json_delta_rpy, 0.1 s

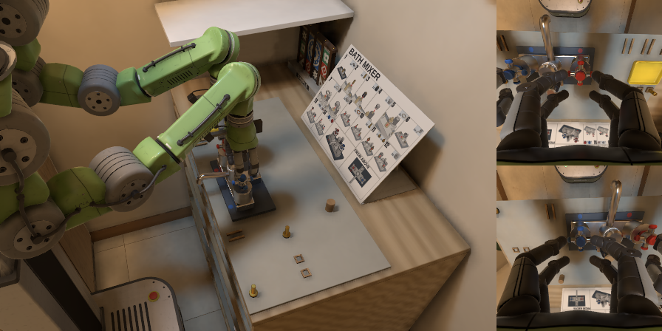R 483 -25 181, 0 0 -100, 0 100 0, 34, tips 18 -25 146, 18 24 147, -18 24 147, -18 -24 147. L 484 125 182, 0 0 -100, 0 100 0, 34, tips 18 25 147, 18 -25 147, -18 -25 147, -18 25 147. Base. Camera 280 -682 896, 22 66 -72, 95 -32 0

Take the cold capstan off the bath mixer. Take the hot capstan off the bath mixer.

{"right": {"position": {"x": 0.7, "y": 1.0, "z": -5.7}}, "left": {"position": {"x": 0.8, "y": 0.8, "z": -5.7}}}
